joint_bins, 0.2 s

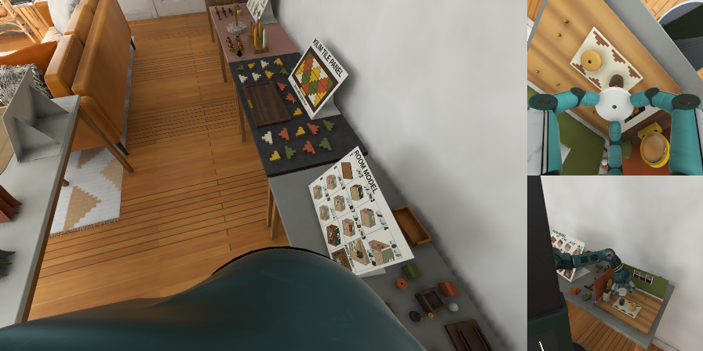R joints 101 13 84 -27 -59 -136, -46 -439 121, -2 -11 -99, 74 67 -9, 49, tips 0 -33 140, 28 16 139, -28 16 139. Torso joints 840. Base. Camera 98 17 922, 54 13 -83, 24 -97 0

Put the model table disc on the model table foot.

131 143 93 129 134 127 58 128 128 128 128 128 128 128 128 128 128 128 128 128
